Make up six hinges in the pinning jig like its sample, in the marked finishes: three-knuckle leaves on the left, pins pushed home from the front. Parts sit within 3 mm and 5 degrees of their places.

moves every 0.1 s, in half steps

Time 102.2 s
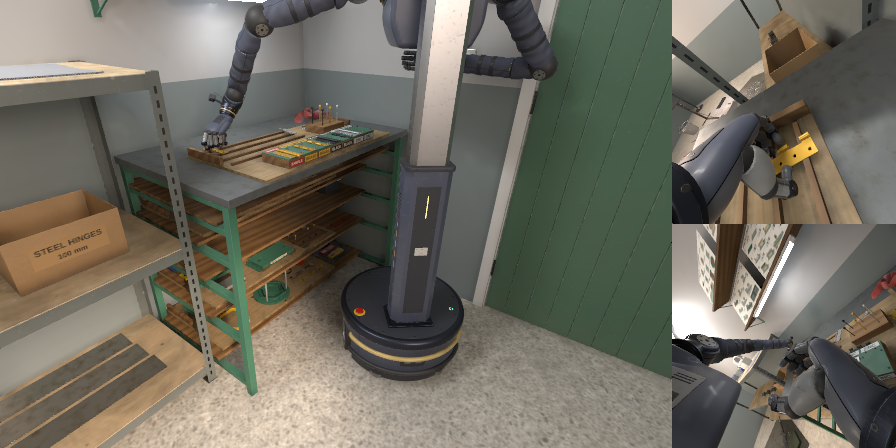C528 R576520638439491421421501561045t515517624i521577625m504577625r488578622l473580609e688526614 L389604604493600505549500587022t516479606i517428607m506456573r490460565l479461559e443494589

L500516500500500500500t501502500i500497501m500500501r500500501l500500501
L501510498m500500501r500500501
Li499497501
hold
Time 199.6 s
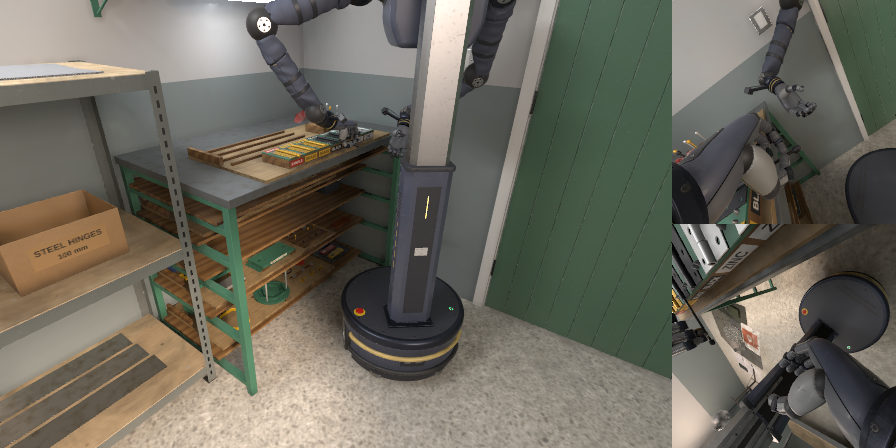C528 R564601623485492401468595497045t515517624i521577625m504577625r488578622l473580609e639537642 L521598607532593519436536432000t518463606i519449608m507455563r490458556l478459551e447496570

L489500509
L488500508
L485500511
L482500514
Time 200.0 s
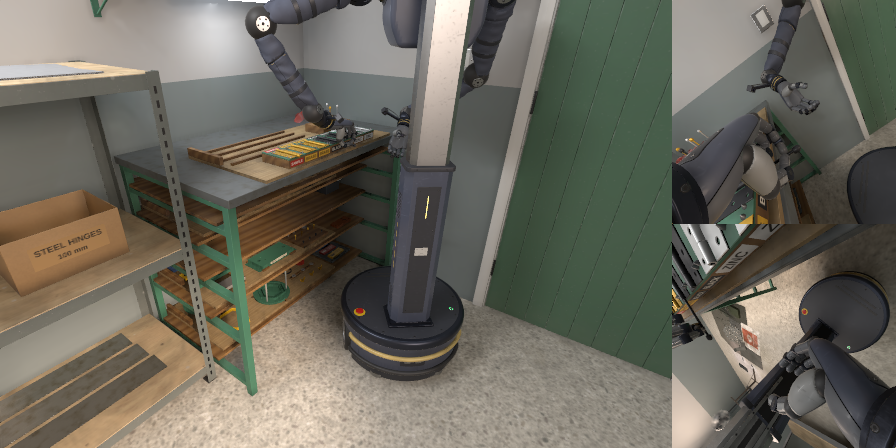C528 R564601623485492401468595497045t515517624i521577625m504577625r488578622l473580609e639537642 L518598609532593519436536432000t518463606i519449608m507455563r490458556l478459551e446495572

L481500515
L480500514
L480500514
L480500514
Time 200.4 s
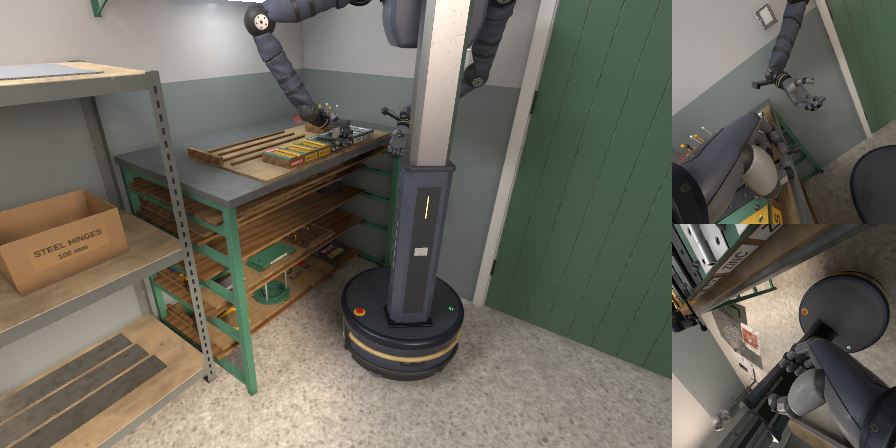C528 R564601623485492401468595497045t515517624i521577625m504577625r488578622l473580609e639537642 L514598611532593519436536432000t518463606i519449608m507455563r490458556l478459551e445494574

L480500514
L480500514t500491494i502508496r500499499
L485500511
L491500508
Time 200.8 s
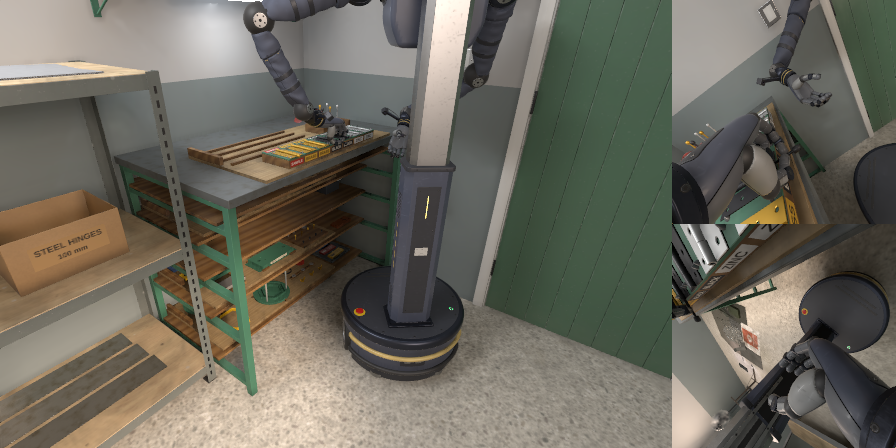C528 R564601623485492401468595497045t515517624i521577625m504577625r488578622l473580609e639537642 L510598615532593519436536432000t518463606i519449608m507455563r490457556l478459551e444493576

hold
hold
hold
Lt500495497i501504498
L497500500t500499500i500501500
